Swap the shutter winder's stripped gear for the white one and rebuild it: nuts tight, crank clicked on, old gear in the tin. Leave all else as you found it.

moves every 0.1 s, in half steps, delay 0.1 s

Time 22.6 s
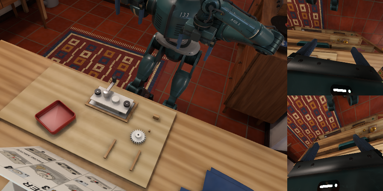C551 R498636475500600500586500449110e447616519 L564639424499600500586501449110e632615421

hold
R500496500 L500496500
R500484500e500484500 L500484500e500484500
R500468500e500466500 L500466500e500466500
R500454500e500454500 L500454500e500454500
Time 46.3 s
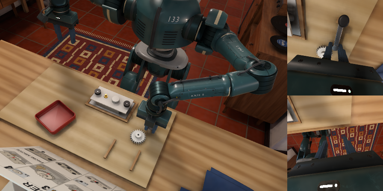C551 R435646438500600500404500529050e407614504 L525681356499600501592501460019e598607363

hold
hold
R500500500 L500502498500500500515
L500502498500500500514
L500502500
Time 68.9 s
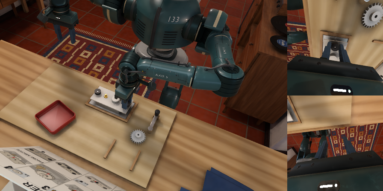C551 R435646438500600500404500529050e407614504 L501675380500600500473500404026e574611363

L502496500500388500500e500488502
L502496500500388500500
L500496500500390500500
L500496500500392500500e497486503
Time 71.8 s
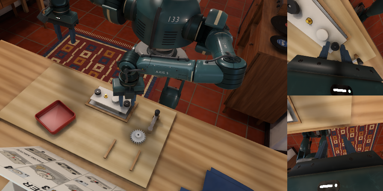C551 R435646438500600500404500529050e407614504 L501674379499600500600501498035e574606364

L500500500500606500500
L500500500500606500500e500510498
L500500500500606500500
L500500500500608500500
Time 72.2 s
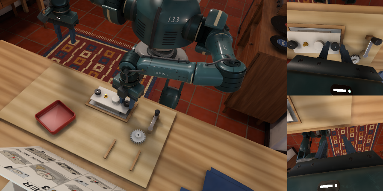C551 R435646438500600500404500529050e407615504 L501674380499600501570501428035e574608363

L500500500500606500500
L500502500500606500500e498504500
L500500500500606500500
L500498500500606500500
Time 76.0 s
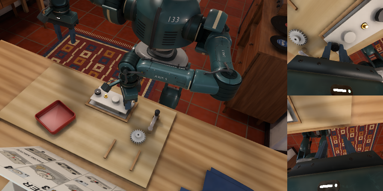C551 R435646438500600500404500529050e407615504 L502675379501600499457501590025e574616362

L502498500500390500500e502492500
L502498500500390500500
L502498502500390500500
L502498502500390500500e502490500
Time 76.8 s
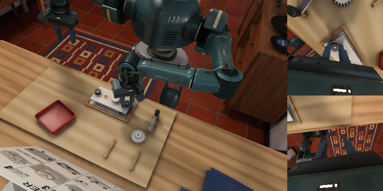C551 R435646438500600500404500529050e407615504 L502675380501600501412501453025e574613362

L500496502500390500500
L498496502500390500500e498490502
L498496502500390500500
L498496502500388500500
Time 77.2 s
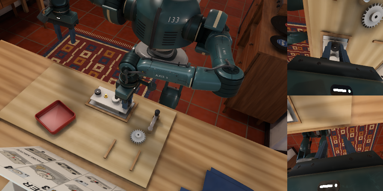C551 R435646438500600500404500529050e407614504 L501675380500600501473501404025e574612362

L500496500500390500500e497484503
L500496500500390500500
L500496500500390500500
L498496500500388500500
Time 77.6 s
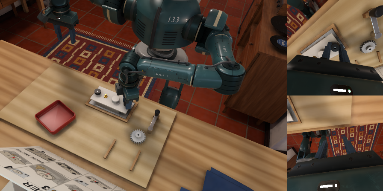C551 R435646438500600500404500529050e407615504 L501675380499600501550501414025e574609363

L498494500500388500500e497484503
L498494500500390500500
L500494500500390500500e497478505
L500496500500390500500
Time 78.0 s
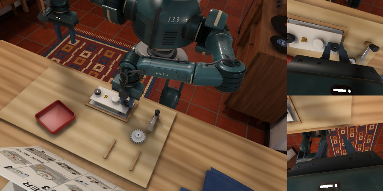C551 R435646438500600500404500529050e407614504 L501675380499600500597501478025e574606364

L500494498500390500500
L500494498500390500500
L500494500500392500500e497480505
L500494500500412500500
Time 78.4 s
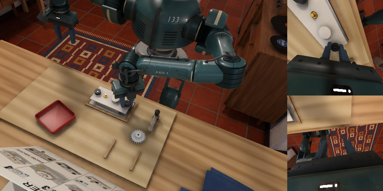C551 R435646438500600500404500529050e407614504 L501675379499600499584501555025e573603364

L500494500500438500500
L502494500500466500500
hold
hold
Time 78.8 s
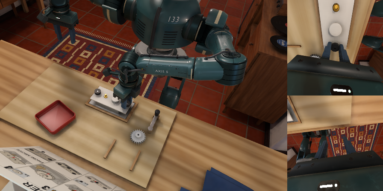C551 R435646438500600500404500529050e407614504 L501675379500600499556501583025e573602365

L500494500502500500500
hold
L500496500502500500515
L500496500500500500509
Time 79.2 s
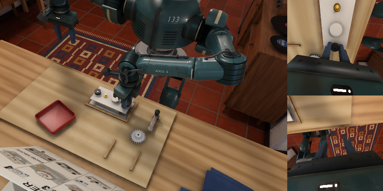C551 R435646438500600500404500529050e407614504 L501674379499600499556501583027e573602365

hold
hold
hold
L502500502
L502500502500504500500
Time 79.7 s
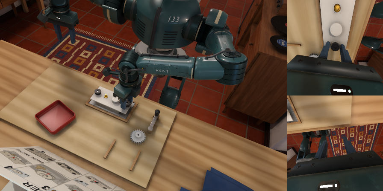C551 R435646438500600500404500529050e407614504 L501674379499600499556501583034e573602365

L500500500500522500500
L500500500500546500500
L500500500500576500500e500508498
L500500500500598500500
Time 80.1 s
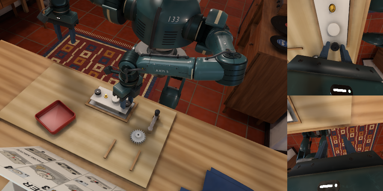C551 R435646438500600500404500529050e407614504 L501674379499600499574501567034e573603364

L500500500500608500500
L500502498500610498500e501514496
L502502498500610498500
L500500500500608500500
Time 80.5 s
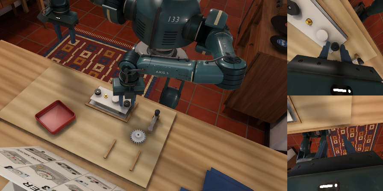C551 R435646438500600500404500529050e407614504 L501674379500600500600500495034e574606363

L500500502500608500500e500510498
L500502500500610500500
L500502500500612500500
L500500500500610500500e500510498
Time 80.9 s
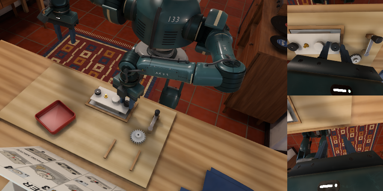C551 R435646438500600500404500529050e407614504 L501674380499600500566501425034e574609363

L500500500500610500500
L500500500500610500500
L500502500500610500500e498508500
L500502500500610500500
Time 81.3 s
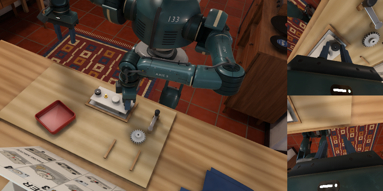C551 R435646438500600500404500529050e407614504 L501674380500600501501501400034e574611362

L500500502500610500500
L500500500500610500500e498506500
L500500500500610500500
L500500500500610500500
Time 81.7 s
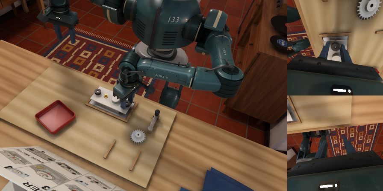C551 R435646438500600500404500529050e407615504 L501675380501600501422501438034e574613362

L500500500500610500500
L500502498500610500500e498506500
L498500500500610502500
L500500502500610502500
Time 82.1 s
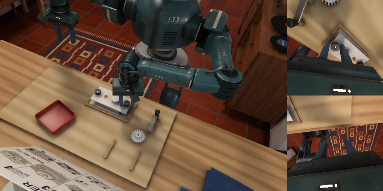C551 R435646438500600500404500529050e407614504 L502675380501600500401501513034e574615362

L502500500500610500500e500502500
L502502500500610500500
L500500500500612500500
L500500500500606500500
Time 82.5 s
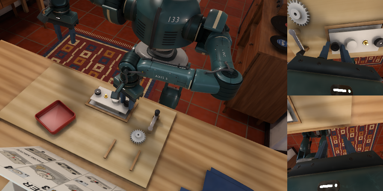C551 R435646438500600500404500529050e407615504 L502675380500600500442500581034e574617362

L498500500500586500500e500498500
L498500502500564500500
L500500500500534500500
L500500500500512500500
